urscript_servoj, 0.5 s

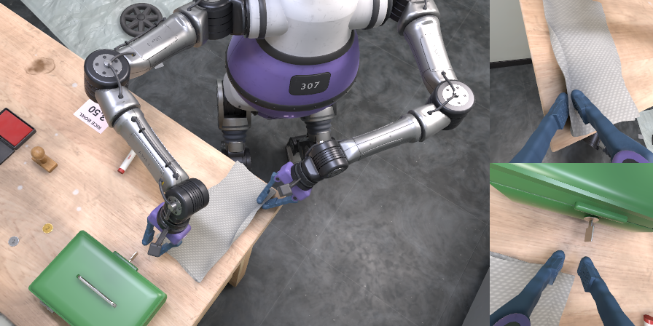R joints 107 54 -113 87 74 -87 -100, 567 -467 36, 15 -42 -89, -75 -63 18, 22. L joints 90 3 -95 81 -87 43 35, 491 -189 21, 11 -66 -74, -69 -59 42, 2. Torso joints 153. Camera 878 -371 1108, -41 12 -90, 16 98 6
servoj([1.8715, 0.9504, -1.9710, 1.5130, 1.2956, -1.5258, -1.7523]) # right
rq_move(199) # right
servoj([1.5639, 0.0481, -1.6662, 1.4063, -1.5163, 0.7432, 0.6103]) # left
rq_move(250) # left
set_torso([0.153])

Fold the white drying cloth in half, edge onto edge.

servoj([1.8456, 0.9649, -1.9767, 1.5402, 1.2767, -1.5050, -1.7258]) # right
servoj([1.5631, 0.0471, -1.6659, 1.4040, -1.5152, 0.7437, 0.6083]) # left
rq_move(255) # left
